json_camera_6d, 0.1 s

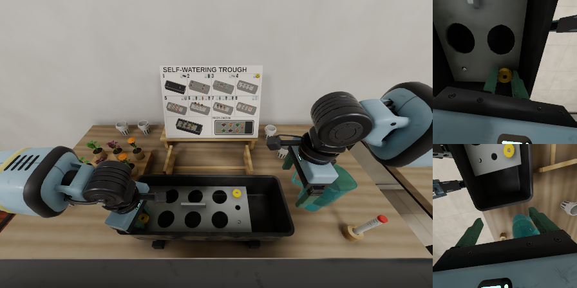R 203 103 412, 0 70 72, 0 -72 70, 99. L -219 225 471, 0 70 72, -20 70 -68, 28. Base. Head 0 46. Camera 1409, 0 -70 -72
{"right": {"position": [0.203, 0.103, 0.412], "rotation": [-1.000, 0.002, -0.001, -0.003, -0.718, 0.696], "gripper": 0.099}, "left": {"position": [-0.219, 0.225, 0.471], "rotation": [0.979, 0.149, -0.139, -0.204, 0.702, -0.682], "gripper": 0.028}, "base": [0.000, 0.000, 0.000], "head": [-0.001, 0.799]}

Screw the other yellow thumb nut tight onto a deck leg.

{"right": {"position": [0.203, 0.103, 0.412], "rotation": [-1.000, 0.003, -0.001, -0.003, -0.718, 0.696], "gripper": 0.100}, "left": {"position": [-0.220, 0.228, 0.474], "rotation": [0.979, 0.149, -0.138, -0.203, 0.701, -0.684], "gripper": 0.000}, "base": [0.000, 0.000, 0.000], "head": [-0.001, 0.799]}
